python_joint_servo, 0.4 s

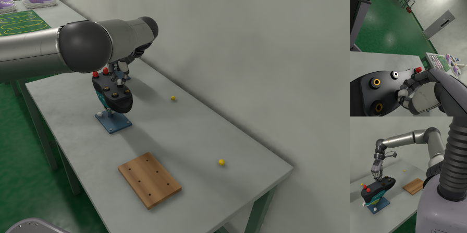R joints 139 72 29 95 141 70 94, 426 -286 187, -1 0 -100, 4 100 0, 9, tips 13 28 103, 21 48 105, 5 49 105, -9 35 47. Torso joints 778. Base. Camera -194 -743 619, 73 31 -61, 40 -92 2
arm.servo_j([2.428, 1.260, 0.502, 1.652, 2.458, 1.221, 1.640])
arm.gripper.move(0.009)
arm.move_thumb(0.013, 0.028, 0.103)
arm.move_index(0.021, 0.048, 0.105)
arm.move_middle(0.005, 0.049, 0.105)
arm.move_ring(-0.009, 0.035, 0.047)
torso.move(0.778)
base.move(0.000, 0.000, 0.000)

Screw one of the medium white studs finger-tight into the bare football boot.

arm.servo_j([2.364, 1.210, 0.538, 1.604, 2.504, 1.277, 1.514])
arm.gripper.move(0.015)
arm.move_thumb(0.013, 0.024, 0.104)
arm.move_index(0.021, 0.052, 0.105)
arm.move_middle(0.005, 0.054, 0.106)
arm.move_ring(-0.009, 0.035, 0.048)
